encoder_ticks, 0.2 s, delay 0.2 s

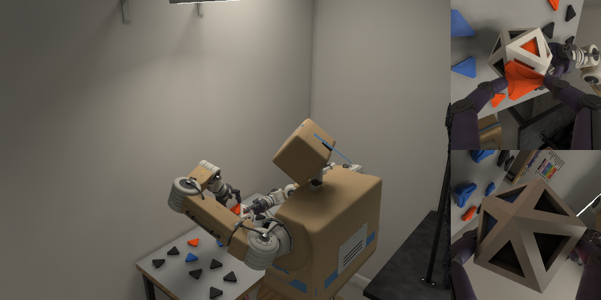R joints 63 45 -95 85 8 44 29, 438 -79 122, 9 100 -2, -56 7 82, 87, tips 0 -52 145, 0 51 146. L joints 112 14 -102 89 -45 23 -85, 428 -33 197, 3 -58 -81, 9 -81 58, 43, tips 0 30 146, 0 -30 146. Torso joints 467. Base. Camera -529 935 1020, 67 -64 -38, -71 -70 -5
2767,2555,963,3015,2134,2554,2377,87,0,-52,145,0,51,146,3325,2202,882,3060,1540,2313,1079,43,0,30,146,0,-30,146,467,0,0,2048

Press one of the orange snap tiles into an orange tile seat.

2768,2555,963,3016,2134,2554,2377,72,0,-23,143,0,1,135,3321,2199,877,3046,1547,2312,1066,29,0,20,144,0,-15,143,467,0,0,2048
